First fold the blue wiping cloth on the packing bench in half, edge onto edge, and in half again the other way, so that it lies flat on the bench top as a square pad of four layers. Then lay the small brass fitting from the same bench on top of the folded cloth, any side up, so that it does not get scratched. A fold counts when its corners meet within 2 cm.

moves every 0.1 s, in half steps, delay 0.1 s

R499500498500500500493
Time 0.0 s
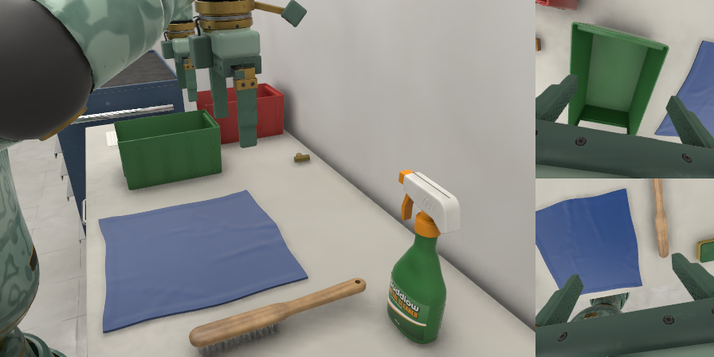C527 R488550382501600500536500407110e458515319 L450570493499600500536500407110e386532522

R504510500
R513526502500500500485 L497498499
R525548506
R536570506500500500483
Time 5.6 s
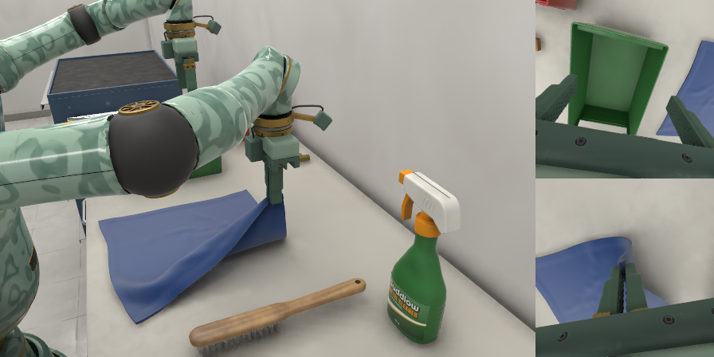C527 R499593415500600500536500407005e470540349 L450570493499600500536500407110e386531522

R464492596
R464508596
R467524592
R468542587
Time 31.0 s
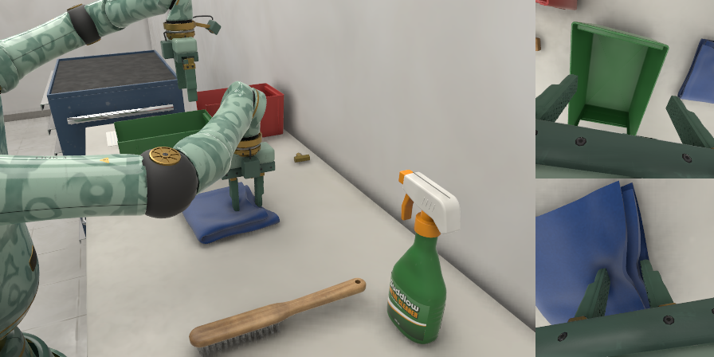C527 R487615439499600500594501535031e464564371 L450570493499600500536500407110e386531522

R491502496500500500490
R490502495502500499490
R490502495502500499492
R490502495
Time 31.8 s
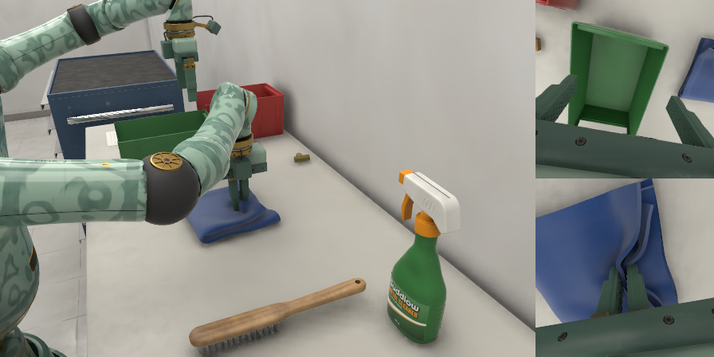C527 R483615437501600500594499535007e465564368 L450570493499600500536500407110e386531522

R496500498
R502486499
R507476500
R515480505
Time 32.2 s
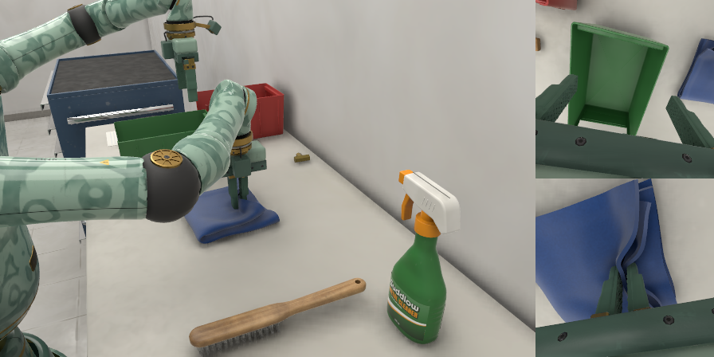C527 R483612437500600500594500535008e465563368 L450570493499600500536500407110e386531522

R520492507
hold
R504498502
R500498500
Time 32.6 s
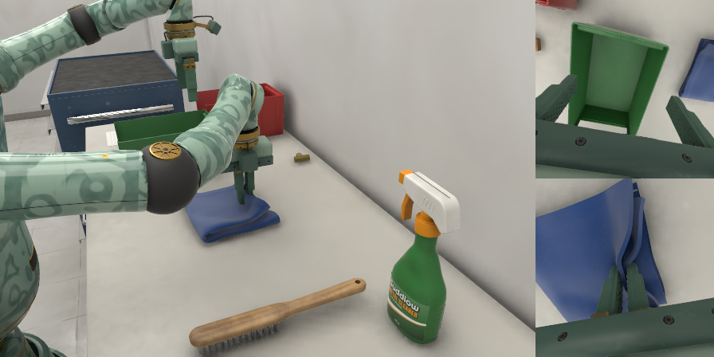C527 R486611438500600500594500535008e464562370 L450570493499600500536500407110e386531522

hold
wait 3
R500500500
R502502499500500500520
hold
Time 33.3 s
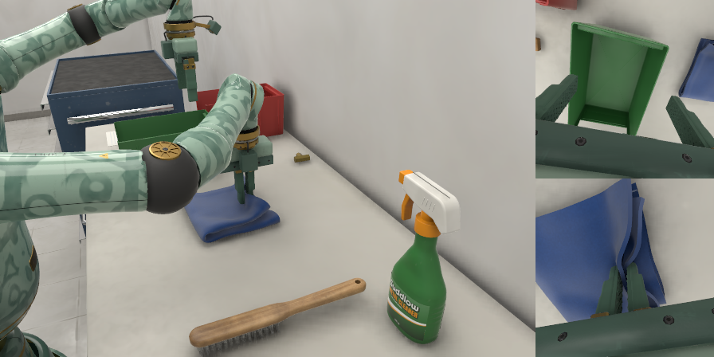C527 R486611438500600500594500535008e464562370 L450570493499600500536500407110e386531522

R500500500
hold
R501498502
R516494507
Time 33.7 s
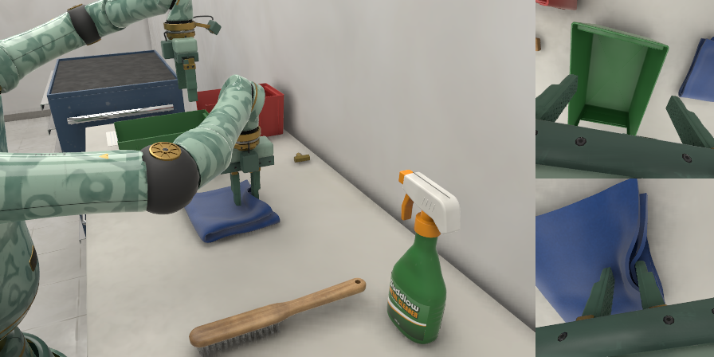C527 R487612439500600500594500535028e464562371 L450570493499600500536500407110e386531522

R531488512
R528468511
R521452508
R512454504
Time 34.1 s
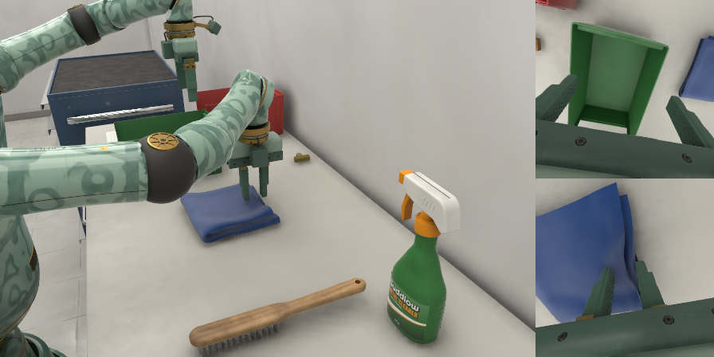C527 R492608440499600499594501535028e463559375 L450570493499600500536500407110e386531522

R505466501
R502482499
hold
hold
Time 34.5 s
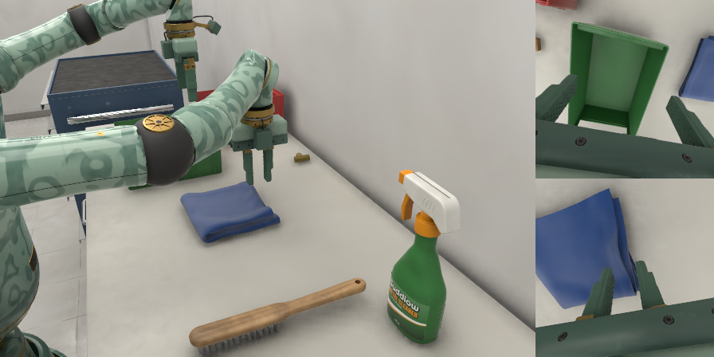C527 R493601441500600500594500535028e463555377 L450570493499600500536500407110e386531522

hold
R486500515
R474502534500500500496
R460504554
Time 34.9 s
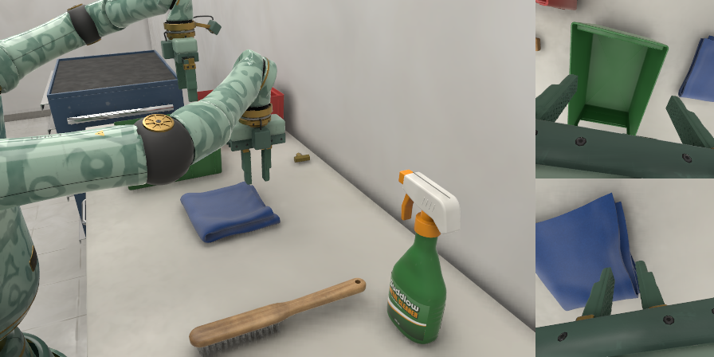C527 R491602445500600500594501535026e461555380 L450570493499600500536500407110e386531522

R452508564502500499495
R455520557
R466534541
R483542522
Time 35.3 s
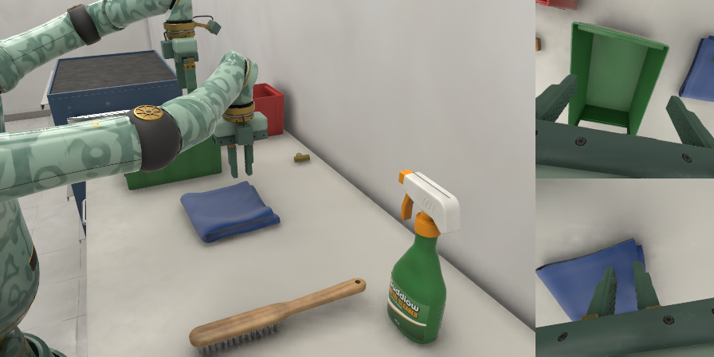C527 R482606456500600500594500535021e454556390 L450570493499600500536500407110e386531522

R494542506
R497534499
R499522498
R500492500
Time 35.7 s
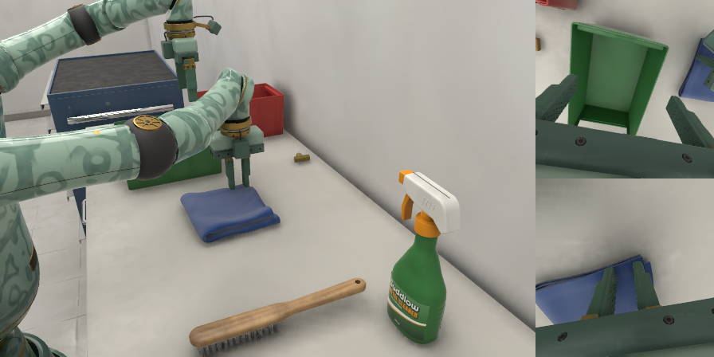C527 R482614457500600500594500535021e453560391 L450570493499600500536500407110e386531522

R501462495
R509450472
R521454445
R531470423
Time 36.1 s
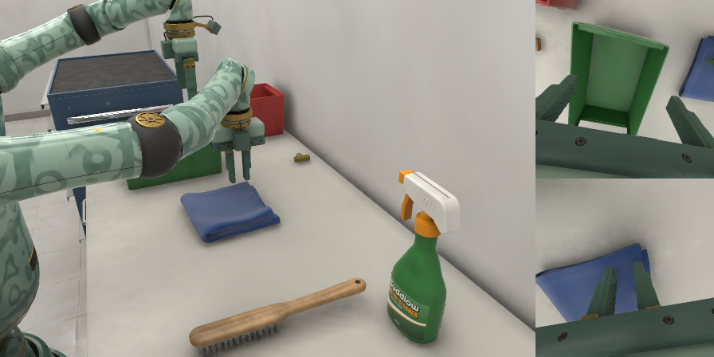C527 R483606453500600501594499535021e456558388 L450570494499600500536500407110e386531522

R535486411498500501500
R535494407
R534498409
R529512424
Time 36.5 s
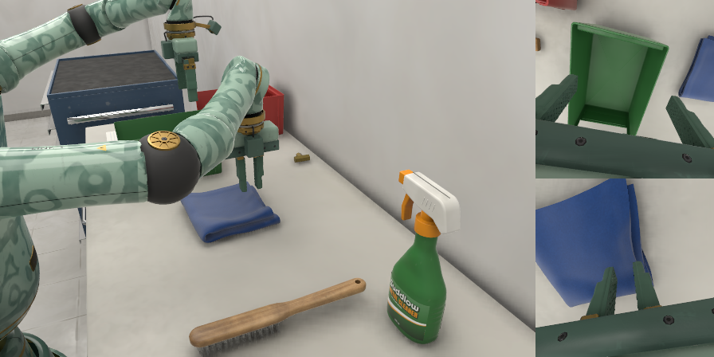C527 R491603433501600500594499535021e467558365 L450570493499600500536500407110e386532522

R522528443
R510538471
R501540490
R499536498
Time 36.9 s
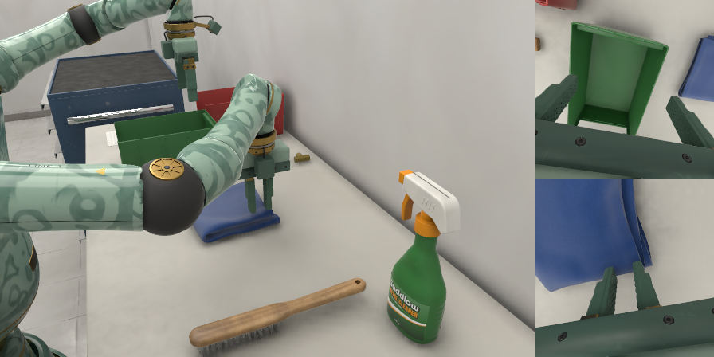C527 R494610425500600500594500535021e467563359 L450570493499600500536500407110e386531522

R499528498
R500498500
R500470500
R499448498
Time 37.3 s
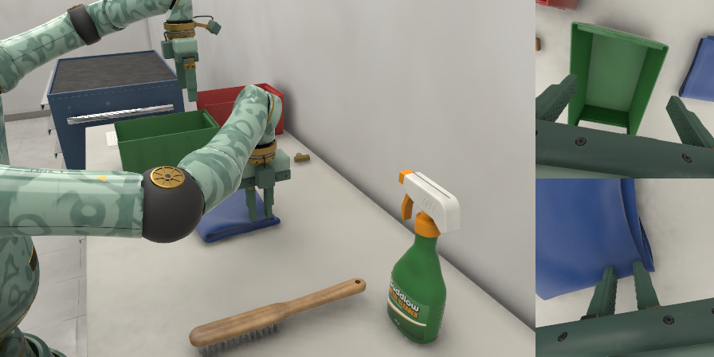C527 R494611425500600500594500535021e467564359 L450570493499600500536500407110e386531522

R499440498
R499450498
R500468500
R500486500
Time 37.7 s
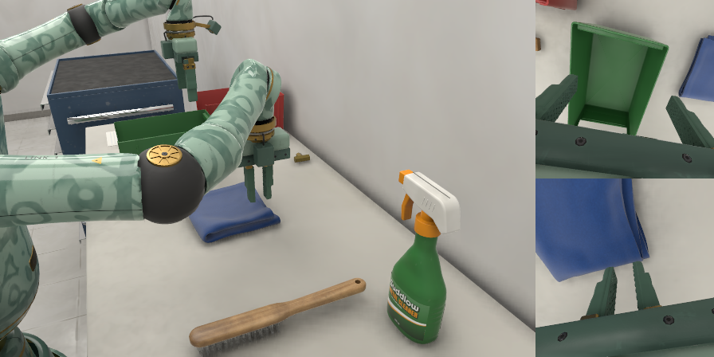C527 R494601425500600500594500535021e468557359 L450570493499600500536500407110e386531522

hold
hold
R499486482500500500507 L517502501502500496496
R501472462500500500519 L540508504504500491487
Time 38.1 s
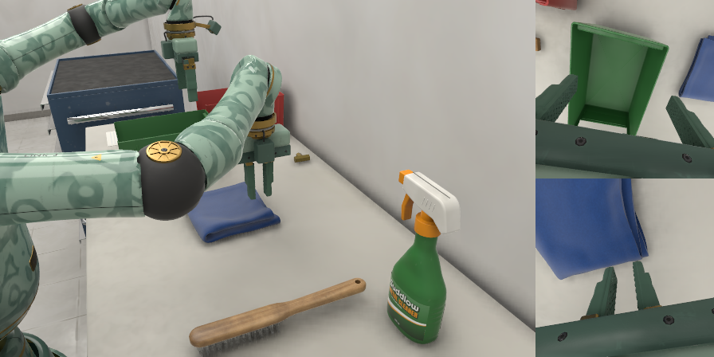C527 R494600425500600500594500535021e468557359 L450570494500600500536500407109e386531522

R505458441 L567514507505502485500
R502452426500500500511 L588518510507502480491
R499454417 L598520511508502479500
R493460411499500503510 L602520511509502476491
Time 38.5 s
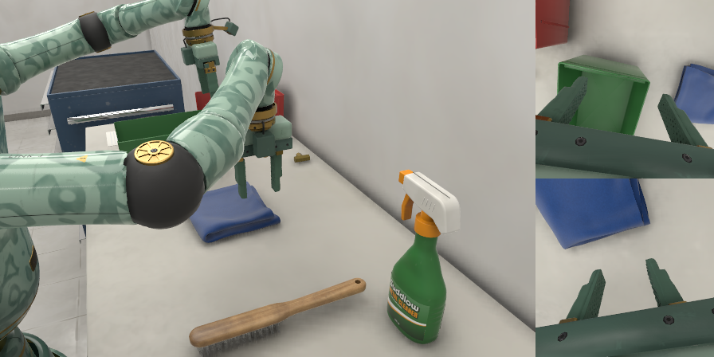C527 R494590409501600500594499535051e470551343 L469574496512599504535500406088e396537516

R491466407 L604522510509502476500
R488472407498500501510 L600524512509502476491
R485474404 L599530513511504475500
R484476407498500501507 L596538512510504473494
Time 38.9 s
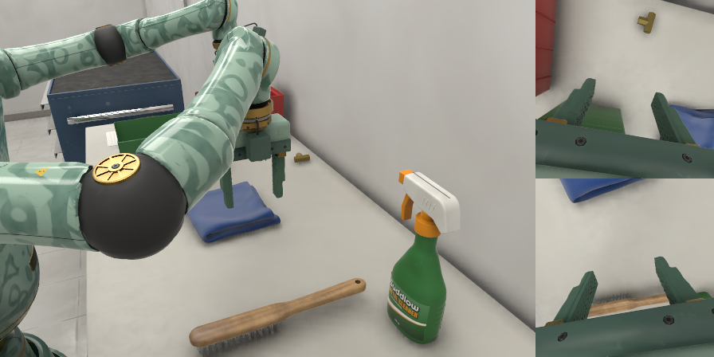C527 R492584392501600500594499535071e469547329 L488579498526596509534499406070e404542510

R486478418 L591548511510502473500
R488482430 L587556513510502473493
R492488456 L580562513510502473500
R496494477 L572568511511502475500
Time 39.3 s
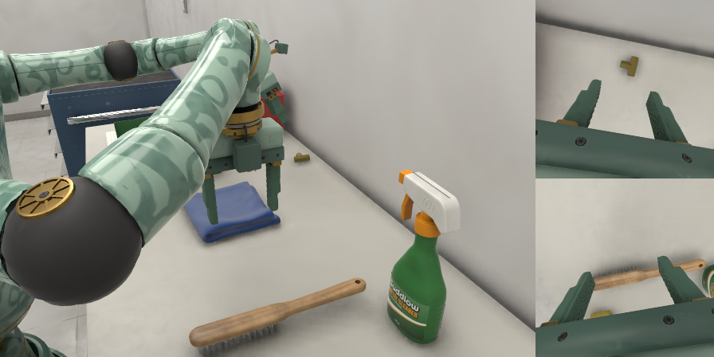C527 R489580375501600500594499535078e463544311 L510591501545588514531499405057e413552498

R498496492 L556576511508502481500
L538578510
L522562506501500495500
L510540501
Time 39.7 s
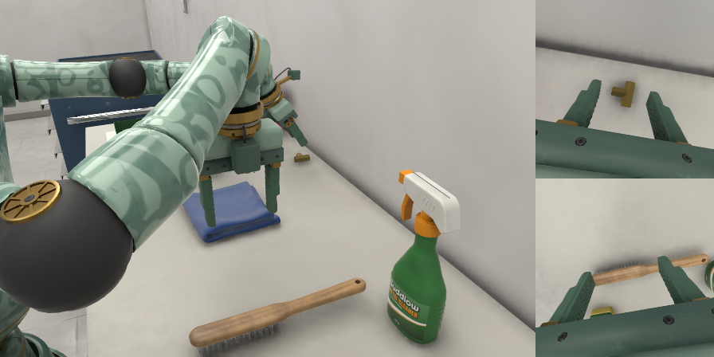C527 R489580374500600500594500535078e463544310 L518606502551584516531500405057e417558491

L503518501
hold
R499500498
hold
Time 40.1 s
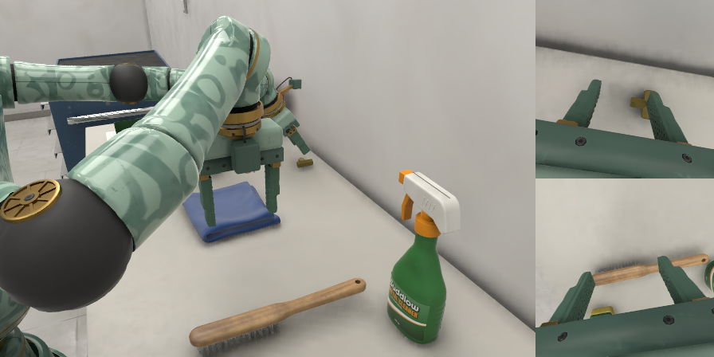C527 R489580374500600500594500535078e463544310 L519610502552584517531500405057e418560488

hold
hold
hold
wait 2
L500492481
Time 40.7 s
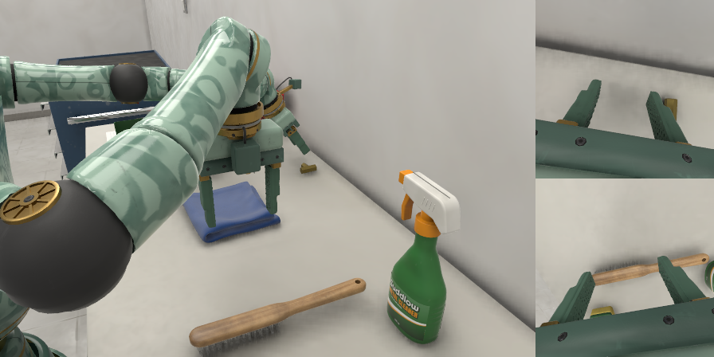C527 R489580374500600500594500535078e463544310 L519610502552584517531500405057e418560488

L505486462
L509486448502494499500
L509490441502488499500
L507502445501482497500
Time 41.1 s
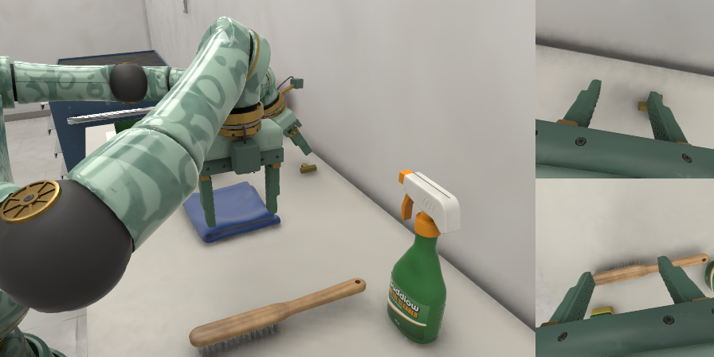C527 R489580374500600500594500535078e463544310 L520607494552583519534500406057e420560485

L505512457501482497500
L502524476502488499500
L501530490
L499530498
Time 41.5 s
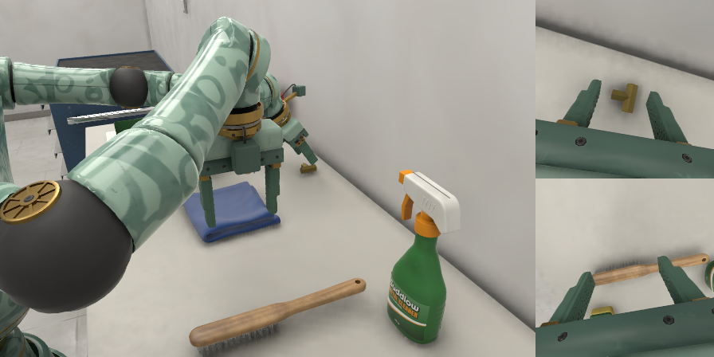C527 R489580374500600500594500535078e463544310 L521611486551583525543500410057e422562479

L498524501
L498514501
hold
hold
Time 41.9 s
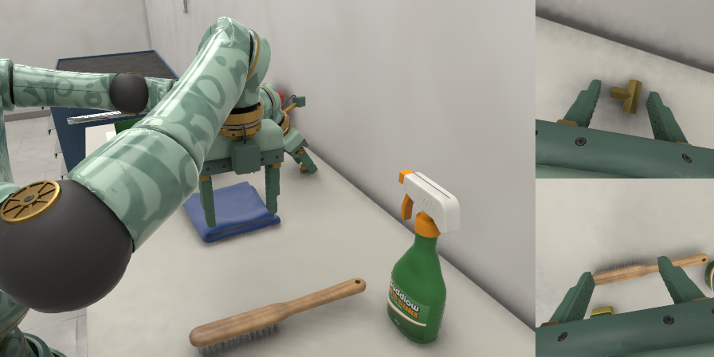C527 R489580374500600500594500535078e463544310 L521616486551583525543500410057e422563478

L498498501500500500481
hold
hold
hold
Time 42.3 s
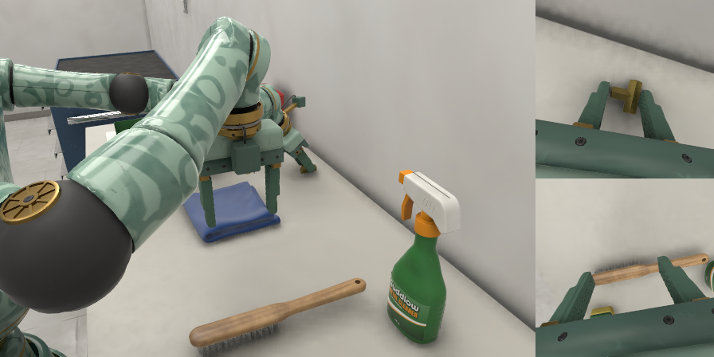C527 R489580374500600500594500535078e463544310 L521616486551583525543500410038e422563478

L499500498500500500462
hold
hold
L500498500
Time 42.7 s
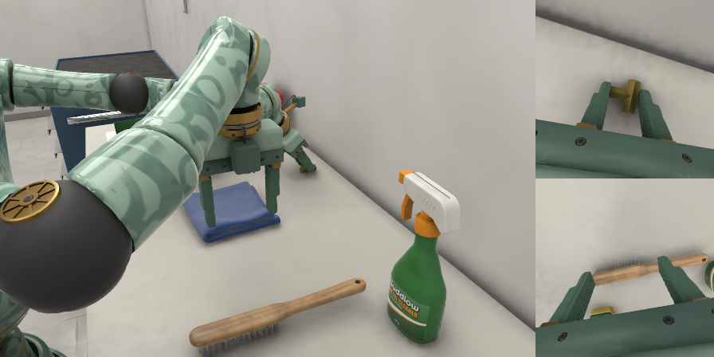C527 R489580374500600500594500535078e463544310 L521616486551583525543501410034e422563478

hold
hold
hold
L497476499
L495452496
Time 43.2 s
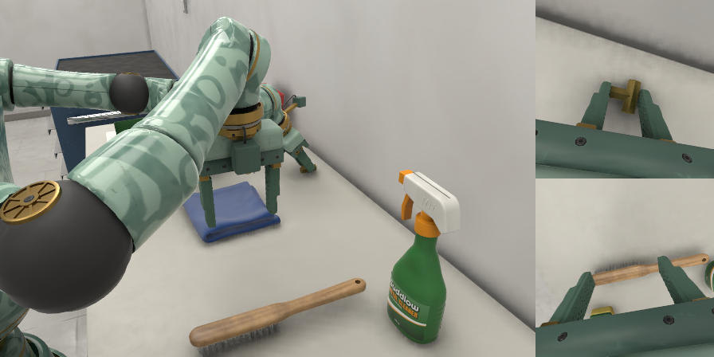C527 R489580374500600500594500535078e463544310 L521615486551583525543501410034e421563478

L484440484500498500500e491474536
L468442466500494500500e486476543
L450454448500490500500e483486543
L440464435500486500500e486492534
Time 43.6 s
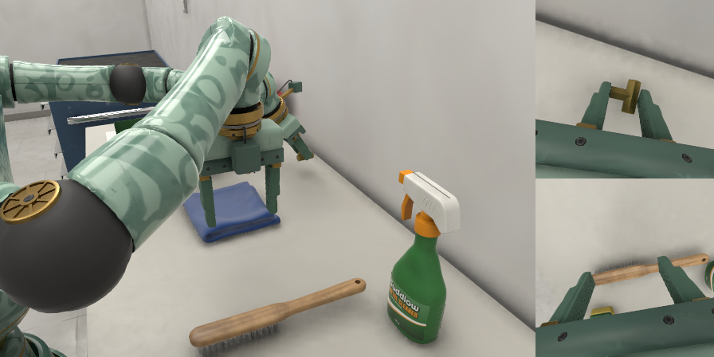C527 R489580374500600500594500535078e463544310 L517603481550582526546500411034e419558487

L435474430498486501500e492492521
L434476428498486501500e497490511
L433480426501486502500e502488499
L431486424501486502500
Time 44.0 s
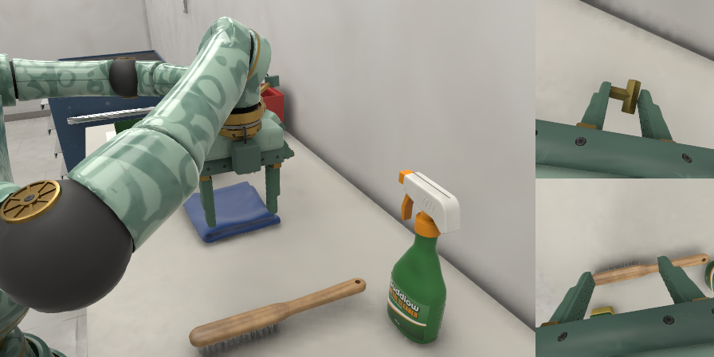C527 R489580374500600500594500535078e463544310 L505598468548582530553499415034e417557491

L433492423501488502500
L431498424499488503500
L430502423498490501500
L432510422500490500500
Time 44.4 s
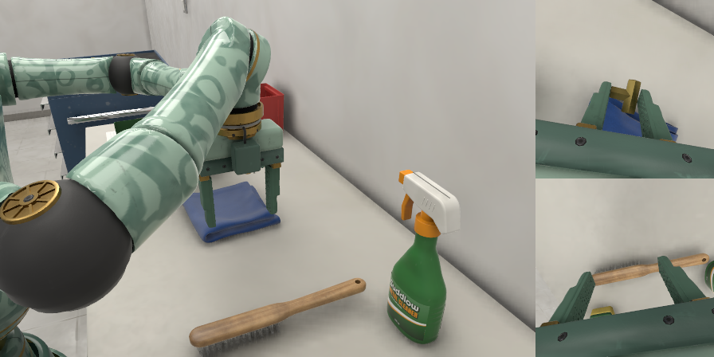C527 R489580374500600500594500535078e463544310 L488596450545582535562500421034e419554488

L440528431501490502500
L451544445499492503500
L472552468
R498498501 L488552488
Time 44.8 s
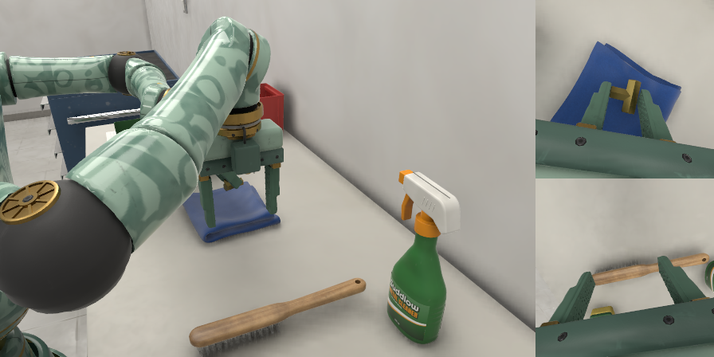C527 R489580374500600500594500535078e463544310 L476603437542582538566500425034e421555481

L496542498
L498528501
L498514501
hold
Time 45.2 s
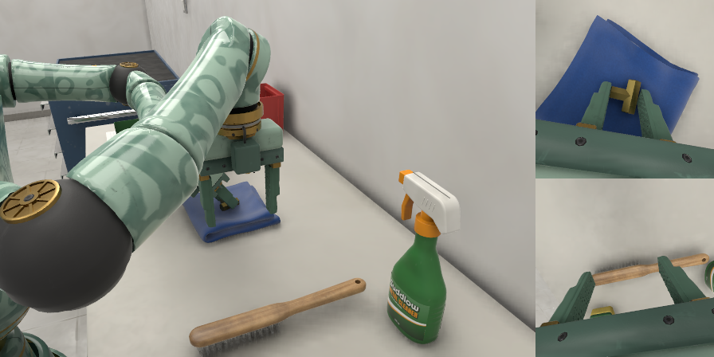C527 R489580374500600500594500535078e463544310 L476612437542583537566500425034e421559481

hold
hold
L499500498502500499522
hold
hold
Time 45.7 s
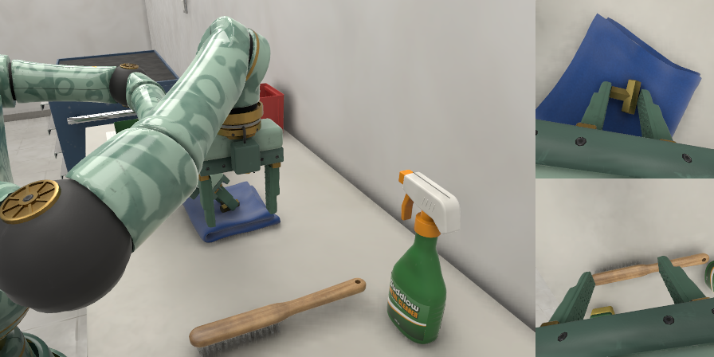C527 R489580374500600500594500535078e463544310 L476612437542582538566501425051e421559481

hold
L498486501
L498466501
L497444502
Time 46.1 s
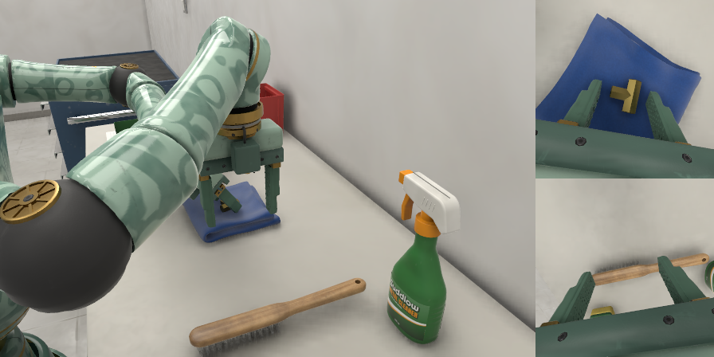C527 R489580374500600500594500535078e463544310 L476610437542582538566501425056e421557481

L494424506
L488412514498500501510
L478410525
L472418531500498500507
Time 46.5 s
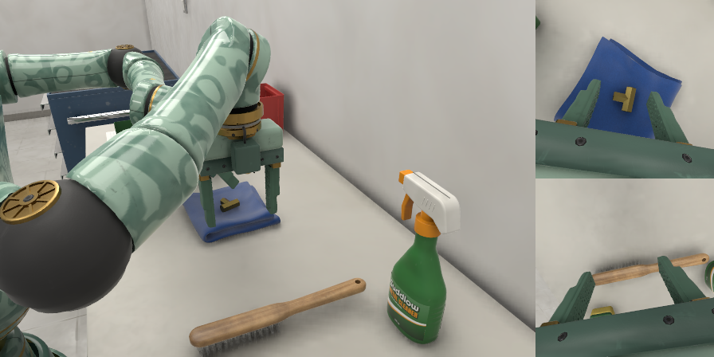C527 R489580374500600500594500535078e463544310 L474594439542583537566500425066e420544486

L472424531e479442531
L478442525e482462525
L485462518
L492480510
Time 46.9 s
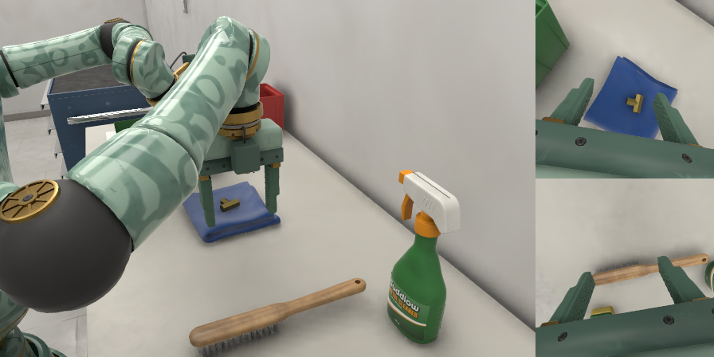C527 R489580374500600500594500535078e463544310 L469579445542582537566500425074e416535491

hold
hold
hold
hold
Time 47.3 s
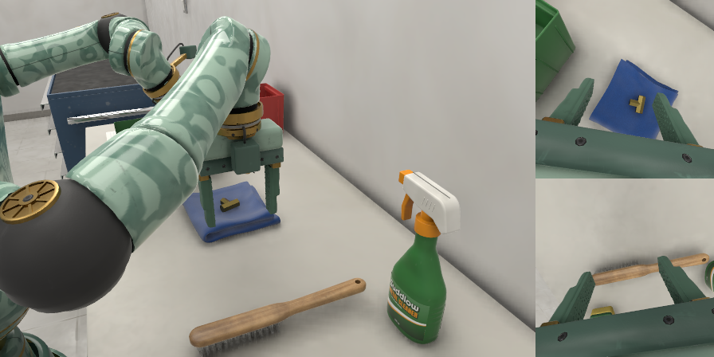C527 R489580374500600500594500535078e463544310 L468578446542582538567500425074e416534491

hold
hold
hold
hold
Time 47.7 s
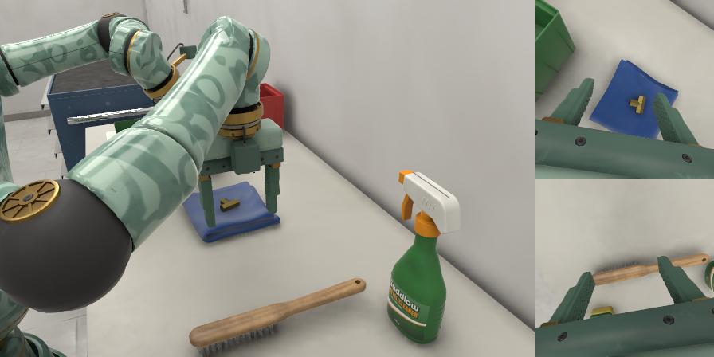C527 R489580374500600500594500535078e463544310 L468578446542582538567500425074e416534491

hold
hold
hold
hold
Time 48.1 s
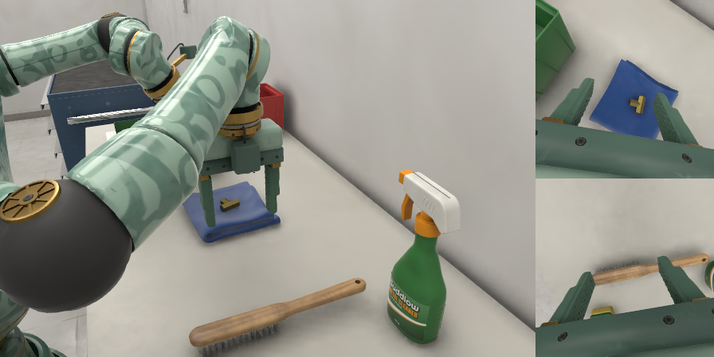C527 R489580374500600500594500535078e463544310 L468578446542582538567500425074e416534491

done
